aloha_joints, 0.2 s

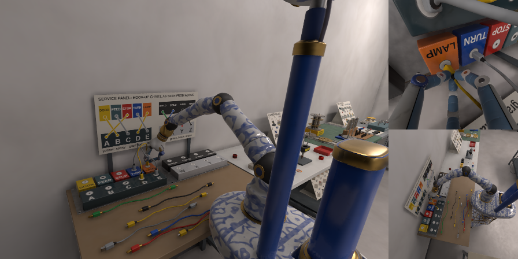R joints 10 55 28 75 -1 32 -46, 706 160 88, 32 39 -86, 57 65 50, 6, tips 0 -14 146, 10 5 146, -7 4 147. Torso joints 577. Base. Camera -284 596 611, 76 -58 -30, -59 -81 6
[0.172, 0.957, 0.483, 1.304, -0.011, 0.565, -0.802, 0.04, 0.000, -0.014, 0.146, 0.010, 0.005, 0.146, -0.007, 0.004, 0.147, 0.577, 0.000, 0.000, 0.000]

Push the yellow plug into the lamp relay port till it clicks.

[0.171, 0.980, 0.482, 1.300, -0.015, 0.549, -0.809, 0.00, 0.000, 0.000, 0.139, -0.009, -0.005, 0.134, 0.012, -0.007, 0.133, 0.577, 0.000, 0.000, -0.001]
